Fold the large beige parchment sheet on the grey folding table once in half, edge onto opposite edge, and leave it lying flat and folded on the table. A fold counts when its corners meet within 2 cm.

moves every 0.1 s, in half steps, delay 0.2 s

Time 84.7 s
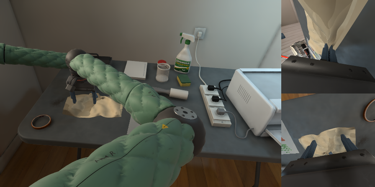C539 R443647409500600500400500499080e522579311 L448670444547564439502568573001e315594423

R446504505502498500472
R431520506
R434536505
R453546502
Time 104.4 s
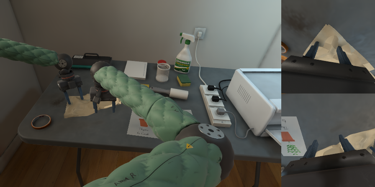C539 R466656406500600500400500493070e533580300 L422672437520594472581500559059e295575422

R501460516500534500503
R499462526500536500500 L499502496
R500468531500536500500
R500474537500536500500e471496533
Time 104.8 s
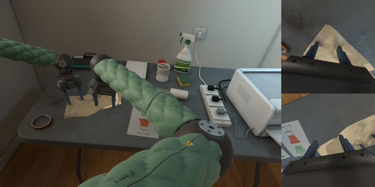C539 R466649409500600500402500517073e532579302 L422672437520594473581500559059e295575422

R500482539500536500500e468496536
R500488541500538500500
R500494541500536500500
R500502541500536498500
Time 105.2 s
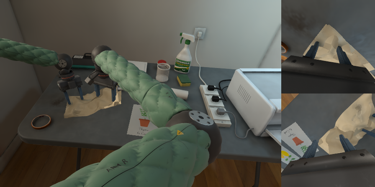C539 R466645418499600500410500544073e527578308 L421672437520594472581500559059e295576422

R498508538500536498503 L501502496
R499512533500532500500
R501514525502526500500
R504528511502514498500
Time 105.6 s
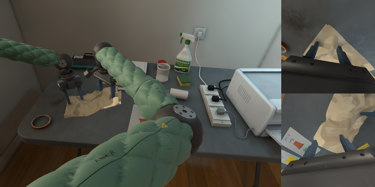C539 R466647427500600499425500566074e520580313 L422672437520594472581500559059e295576422

R504542501e478520510
R507546497e480520508
R510546500
R512542500
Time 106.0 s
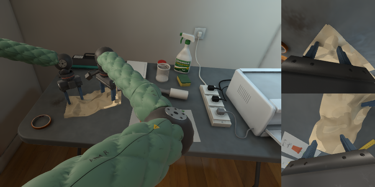C539 R467656429500600500429500571076e517583314 L422672437520594472581500559059e295576422

R511538498
R511534498
R509530498500500500497
R507526497
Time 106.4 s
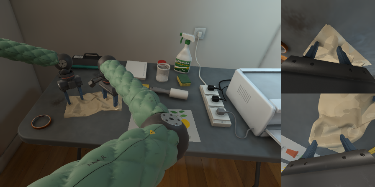C539 R470665429500600500429500571076e515588313 L422672437520594472581500559059e295576422

R506522499
R504518499
R504514499
R504510499e484504509
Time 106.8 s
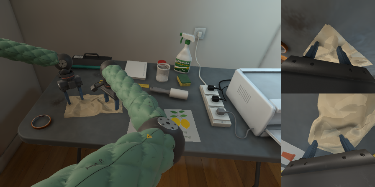C539 R471671430500600499429500571073e514591313 L422672437520594472581500559060e295576422

R505508497e486502509
R505506497500500500503
R504506499
R508504500 L498502498
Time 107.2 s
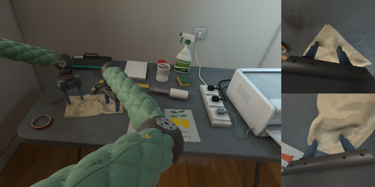C539 R471672430500600499429500571073e514591313 L422672437521594472581500559060e295576422

R511504498
hold
hold
R503504496500500498497
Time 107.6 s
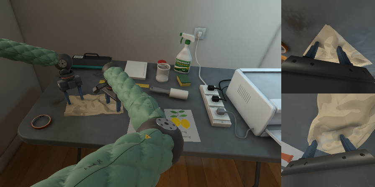C539 R473672430500600499429500570075e514591313 L422672437521594472580500559060e295576422

hold
hold
R503504496500502500500
hold
hold
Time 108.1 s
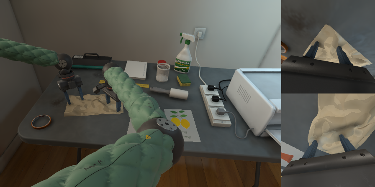C539 R473672430500600500429500570073e514591313 L422672437521594472580500559059e295576422

hold
R502498498500500498503 L499498496
R502492498 L499492496
R501482496 L498480498
R499468496500500500497 L500466498e505490505
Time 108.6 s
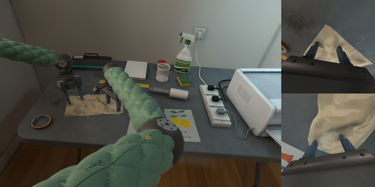C539 R473672430500600500429500571076e514591313 L422671437521594472581500559059e295575422

R501452494 L498454500
R508442491 L497444505
R518438481e519474498 L496436518
R531434470e534470485 L497432532
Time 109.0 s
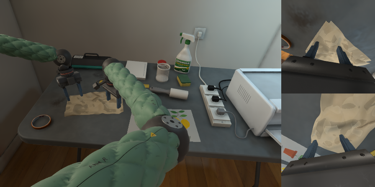C539 R474664429500600500429500571073e517587312 L421663437521594473580500559059e293571422

R544438454e547474469 L495438544
R550448445 L496448550
R543464450500500500503 L497464544
R529478459 L497478534
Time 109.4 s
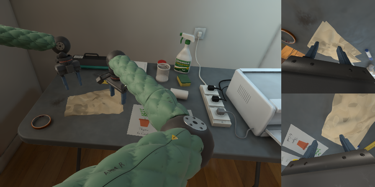C539 R482651421500600500429500571073e529581303 L420650447521594473581500559059e292567423

R513490476 L496490518
hold
hold
hold
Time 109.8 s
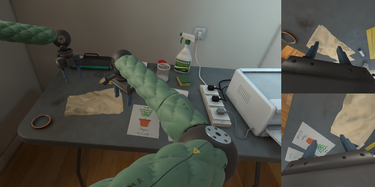C539 R486649416500600500429500571076e534580298 L420648452521594472581500559059e293566423

hold
hold
R492498509500510500494
R483498521500522500500
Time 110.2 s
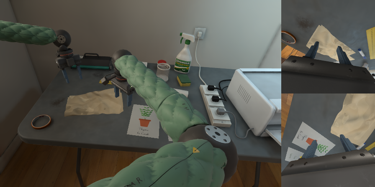C539 R486649416500600500430500571076e534580298 L420648452521594473581500559059e293566423

R476498528500528500500
R475500530500532500500
R475502530500534500500e457508540
R478504528502534500500e460506537
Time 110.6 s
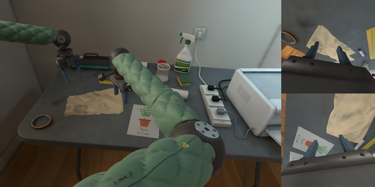C539 R482649422500600499445500583070e528582304 L420648452521594473581500559059e293566423

R478504526502534500500
R481506521500534500500
R484508519500534498500
R484510519500534498500 L500496498
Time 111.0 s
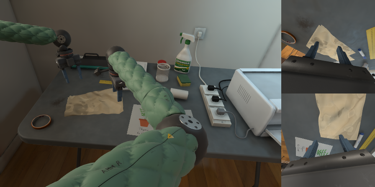C539 R478651428499600499468500595070e522583309 L420648452521594473581500559059e293566423

R484514517502534500500
R489516514502534500500
R492516511500534500500
R490518508500534500500e465512521
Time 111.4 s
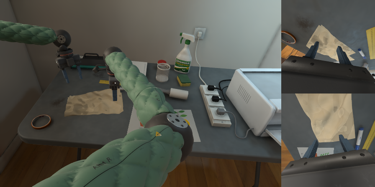C539 R475655432500600500494500600070e517587312 L420648452521594473581500559059e293566423

R492524507500534500500
R493524505500534500500
R496532501500528498500
R498536502502520498500
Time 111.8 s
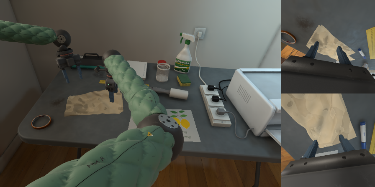C539 R473660434499600499520501598070e512590314 L420648452521594473581500559059e293566423

R498540500502510500500
R500536498
R499530496500500500500
R499522496e477506514
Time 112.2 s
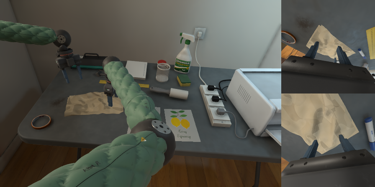C539 R473670435500600500529500596070e509595314 L420648452521594473581500559059e293566423

R498512498
R500504498
R500502498
hold
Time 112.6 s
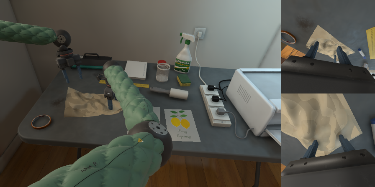C539 R472673435500600500529500596070e508596314 L420648452521594473581500559059e293566423

hold
hold
hold
hold
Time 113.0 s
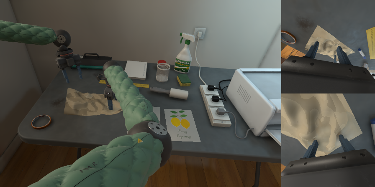C539 R472673435500600500529500596070e508596314 L420648452521594473581500559059e293566423

hold
hold
hold
hold
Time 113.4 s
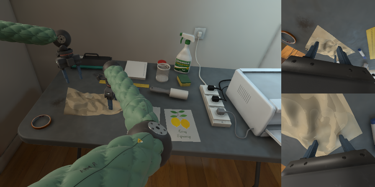C539 R473673435500600500529500596070e508596314 L420648452521594473581500559059e293566423

hold
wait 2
L502496480502490502510
L504498462501478504500
L504498452503470505500
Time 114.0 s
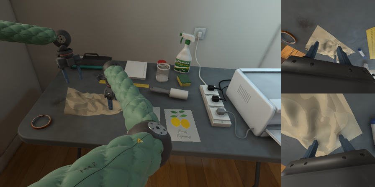C539 R473673435500600500529500596070e508596314 L420648451521594473580500560059e293566423

L505498448505464507500
L504498450503462507500
L505498456503462507500
L504500462503464507500
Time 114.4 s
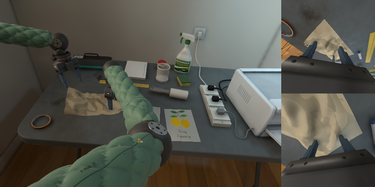C539 R473673435500600500529500596070e508596314 L421648441522596480563501578069e289564422

L503504464503464507500
L502506470503464507500
L501508474503464507500
L503510478505464507500
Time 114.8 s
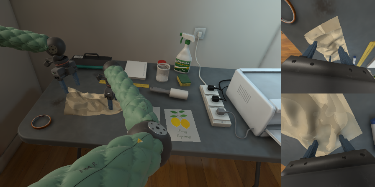C539 R473673435500600500529500596070e508596314 L422649433522597488539502592069e289564421

L502514482505464507500
L500518490503466505500
L500524492503470505500
L499536494502482502500
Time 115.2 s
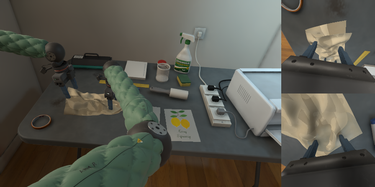C539 R473673435500600500529500596070e508596314 L422652430519598497513501599069e290567421

L501548496e518524504
L500548498
L500542500
L498538498
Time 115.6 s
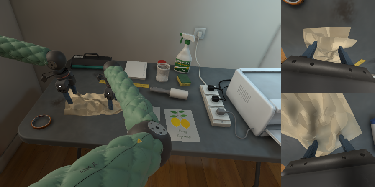C539 R473673435500600500529500596070e508596315 L422663429518598500502500600069e292571422

L500530498
L500522498
L500514498
L499510496
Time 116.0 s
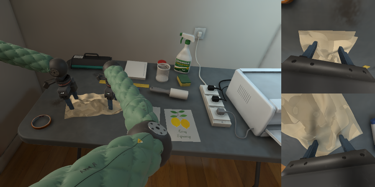C539 R473673435500600500529500596070e508596314 L422670429517598499502500600069e294574421

L498506498
hold
hold
hold
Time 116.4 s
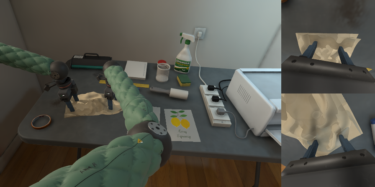C539 R473673435500600500529500596070e508596315 L422672429518598500502500600070e294575421

hold
R499502496 L498502498
R499504496 L496502497
L493502496
L489502496
L487502495
L487502495
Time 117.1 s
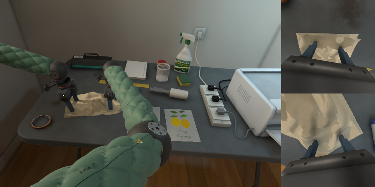C539 R472673435500600500529500596070e508596315 L422672429518598500502500600069e293574421

L489502496
L491502496
L493502496
hold
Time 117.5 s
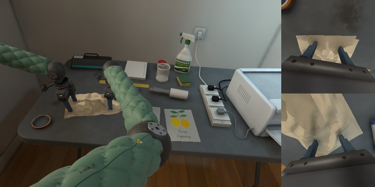C539 R472673435500600500529500596070e508596315 L419672428518598500502500600069e291573421

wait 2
R503498496 L496498497
R503492496 L496492497
R500484498 L498484498
R498474498 L498474498
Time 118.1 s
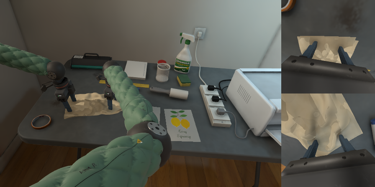C539 R473672435500600500529500596070e508596314 L419672428518598499502500600069e291573420

R499460496 L499462496
R499448496 L501452496
R501442496e501474513 L501446496
R500442498e501472513 L500444498
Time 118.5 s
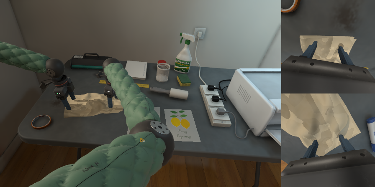C539 R472666435500600500529500596070e510593314 L418666428518598500502500600069e290569421

R500452498 L500450498
R498462498 L500460498
R500476498 L500478498
hold
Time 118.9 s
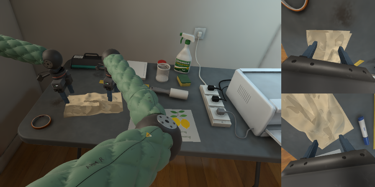C539 R472656435500600500529500596070e513589315 L419655428518598500502500600069e288565421

hold
hold
hold
hold
hold
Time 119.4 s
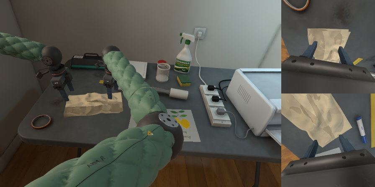C539 R472654435500600500529500596070e513588315 L419654428518598500502500600069e288565421

R498498498
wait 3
R512480482 L501480504
R527464467 L501464513
R540450455 L504450519
R544444448e548480467 L505442524
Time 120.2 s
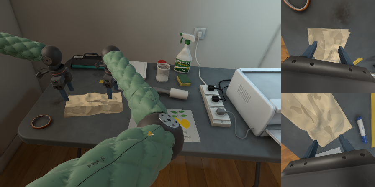C539 R474652433500600500529500596070e517587312 L419652429518598499502500600069e287564421

R548438445e551476464 L504438527
R546440446e544478464 L505442526
R536452456 L504452521
R527464467 L503464515
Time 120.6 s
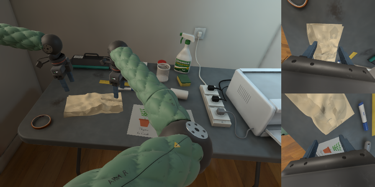C539 R484640422500600500529500596070e530583302 L420640435517598500502500600069e287560421

R514480481 L501480506
hold
R498496498 L500496500
hold
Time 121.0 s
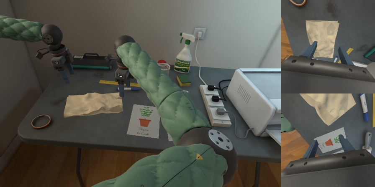C539 R489634416500600500529500596070e534581298 L420634438517598499502500600069e287559421

hold
L501496496
L501496496
L501496496
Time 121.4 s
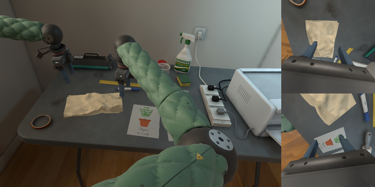C539 R489634416500600500529500596070e534581298 L421634438518598500502500600069e287559421

hold
hold
hold
R501496496
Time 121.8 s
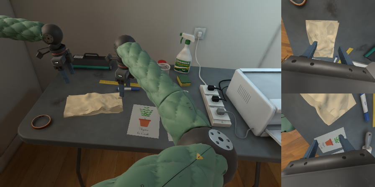C539 R489634416500600500529500596070e534581298 L421634438518598500502500600069e287559421

hold
hold
hold
hold
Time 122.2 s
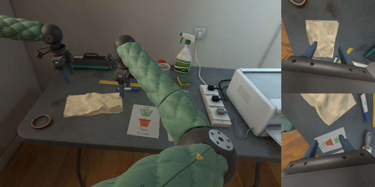C539 R489634416500600500529500596070e534581298 L421634438518598500502500600069e287559421

done
